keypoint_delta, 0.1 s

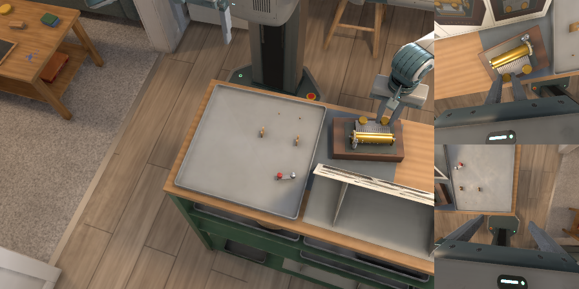R -142 769 764, 0 100 0, -90 0 43, 128. L 354 1012 588, 0 100 0, -92 0 39, 24. Camera 1955, -12 87 47, 99 14 0

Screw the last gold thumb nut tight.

R500500500 L500500500519500515481500483
